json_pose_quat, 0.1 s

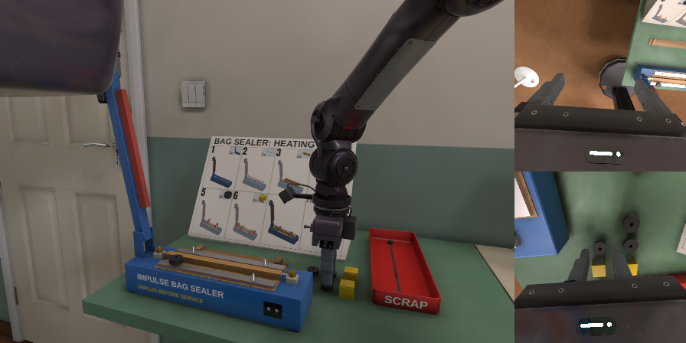R 455 -281 37, 0 0 -100, 100 -2 0, 33. L 494 288 402, 0 0 -100, 0 -100 0, 110. Base. Camera -130 -349 341, 92 33 -18, 34 -94 0
{"right": {"position": [0.455, -0.281, 0.037], "rotation": [0.001, -0.713, -0.702, 0.001], "gripper": 0.033}, "left": {"position": [0.494, 0.288, 0.402], "rotation": [0.000, -1.000, 0.000, 0.001], "gripper": 0.110}, "base": [0.000, 0.000, 0.000]}

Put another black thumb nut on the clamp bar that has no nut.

{"right": {"position": [0.455, -0.281, 0.034], "rotation": [0.001, -0.713, -0.701, 0.000]}}
